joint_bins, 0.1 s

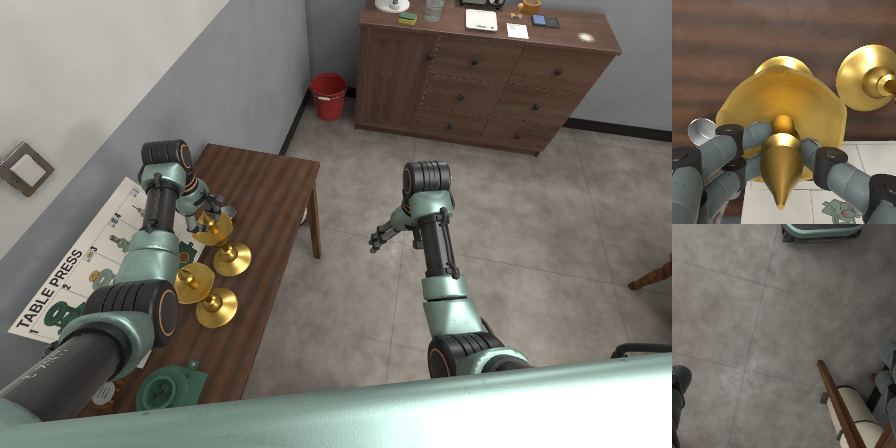R joints 13 -5 95 -5 -107 -90, 483 -207 1017, 0 0 -100, 0 100 0, 126, tips 0 -75 146, 12 74 147, -12 74 147. L joints 34 5 60 4 -94 -24, 598 282 1006, 0 0 -100, -93 37 0, 16, tips 0 17 145, 12 -16 146, -12 -15 146. Torso joints 945. Base. Camera 126 -6 1692, 53 -5 -84, -10 -100 0

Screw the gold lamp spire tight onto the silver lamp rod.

128 128 128 128 128 128 255 128 128 128 128 128 128 128 128 128 128 128 128 128 128 86 2 128 128 128 128 128 128 128 128 128 128 128 128 128
